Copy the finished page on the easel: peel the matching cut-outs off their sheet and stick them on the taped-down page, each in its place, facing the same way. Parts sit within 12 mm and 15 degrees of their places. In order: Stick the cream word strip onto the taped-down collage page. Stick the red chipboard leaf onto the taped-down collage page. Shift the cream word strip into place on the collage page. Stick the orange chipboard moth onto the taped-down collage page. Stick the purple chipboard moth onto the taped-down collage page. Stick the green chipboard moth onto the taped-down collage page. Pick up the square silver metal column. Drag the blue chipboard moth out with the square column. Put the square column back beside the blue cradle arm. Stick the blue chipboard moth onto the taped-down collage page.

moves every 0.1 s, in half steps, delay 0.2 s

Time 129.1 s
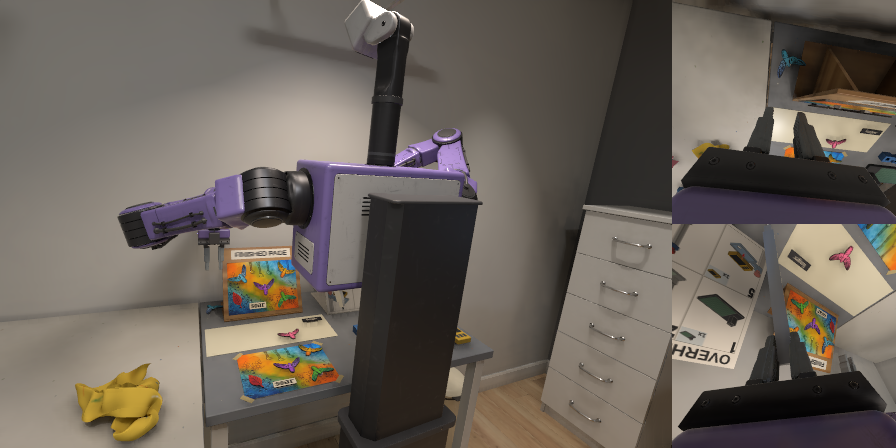C513 R499579515467593517471507405019e588489523 L408602503504599490593500537030e400548424

R570596487495436415500e371530514
R570602489496438413500e355540507
R569618493502446414500e332562495
R565638496507454414500e318586483
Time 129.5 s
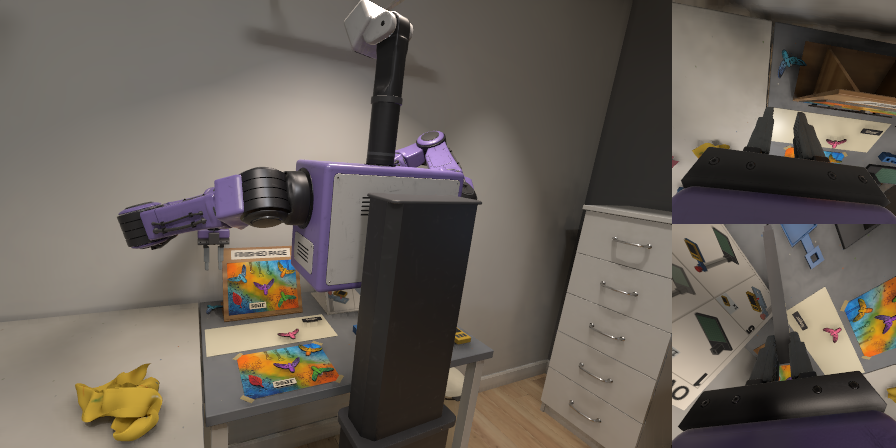C513 R510593512505600508509507401019e571492526 L408602503504599490593500537030e400548424

R558654500514466419500e315614470
R551662501519474428500e326640455
R538658501518482445500e360650452
R527646500517488461500e400644455
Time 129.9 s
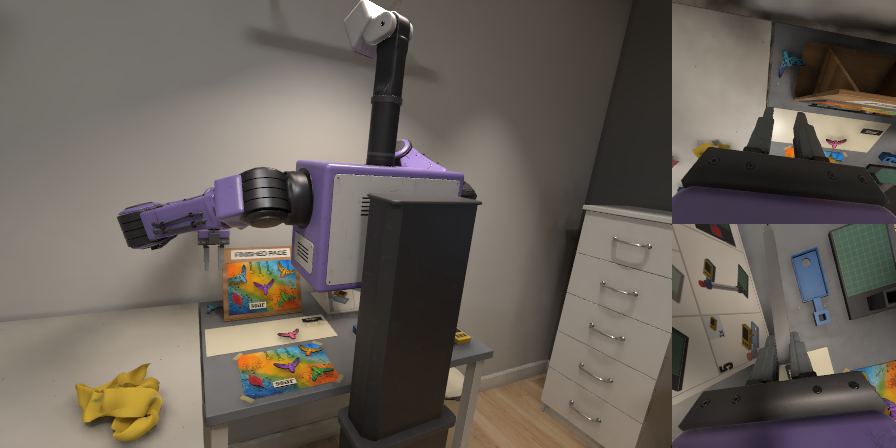C513 R519614511546587516534500406019e544507523 L408602503504599490593500537030e400548424

R516618500
R509588498
R504552499503498497500
R502528499502500499527
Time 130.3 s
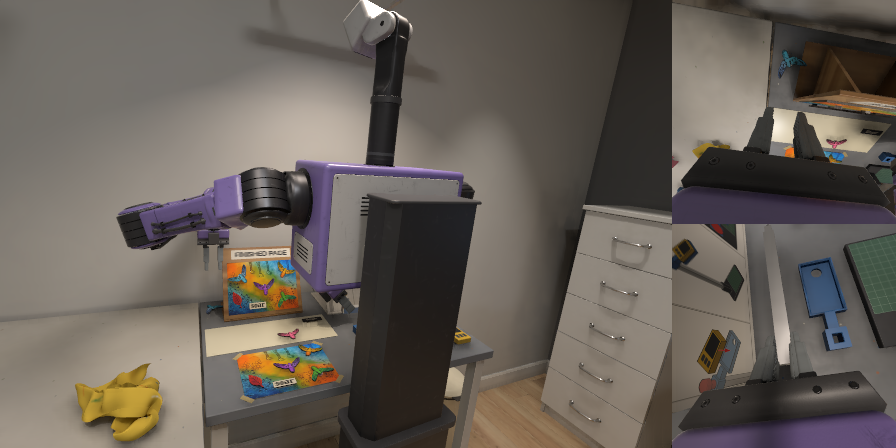C513 R523636512562574526540499408019e531526517 L408602503504599490593500537030e400548424

hold
R500504500
hold
hold
